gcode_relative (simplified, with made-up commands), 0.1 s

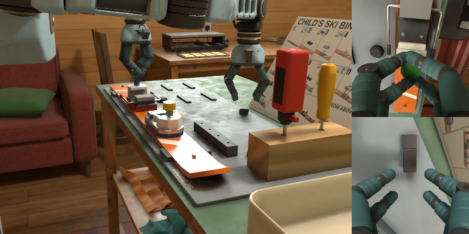R 593 -101 895, 0 0 -100, 89 -45 0, 38, tips 19 -27 131, 19 27 131, -19 27 131, -19 -27 131. L 355 117 935, 0 0 -100, -100 -8 0, 0, tips 21 0 127, 19 -8 130, -19 1 127, -19 8 132. Base. Camera 89 -955 1140, 32 90 -30, 94 -34 0

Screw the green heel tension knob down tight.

T2 G91 G1 X0.4 Y-0.3 Z-0.1 A0.0 B0.0 C-12.0 S0.0
T2 M100 (middle) 0.0 -0.6 1.0
